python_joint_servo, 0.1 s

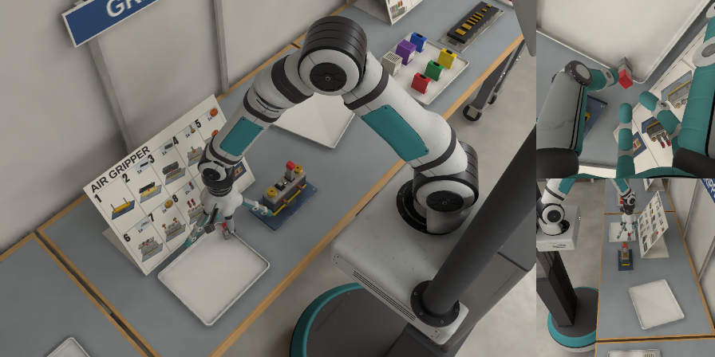R joints -29 38 114 1 28 53, 472 233 95, 0 0 -100, 91 -41 -1, 36, tips 0 -26 146, 111 -36 131, 15 21 146, -16 22 146, -112 -37 129. Torso joints 830. Base. Camera -55 656 1217, 38 -44 -81, -74 -67 1
arm.servo_j([-0.511, 0.670, 1.989, 0.013, 0.483, 0.925])
arm.gripper.move(0.036)
arm.move_thumb(0.000, -0.026, 0.146)
arm.move_index(0.111, -0.036, 0.131)
arm.move_middle(0.015, 0.021, 0.146)
arm.move_ring(-0.016, 0.022, 0.146)
arm.move_little(-0.112, -0.037, 0.129)
torso.move(0.830)
base.move(0.000, 0.000, 0.000)

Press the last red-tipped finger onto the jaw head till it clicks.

arm.servo_j([-0.508, 0.712, 1.981, 0.017, 0.442, 0.901])
arm.move_thumb(0.000, -0.025, 0.146)
arm.move_index(0.114, -0.037, 0.128)
arm.move_middle(0.015, 0.020, 0.146)
arm.move_ring(-0.016, 0.022, 0.147)
arm.move_little(-0.112, -0.037, 0.130)
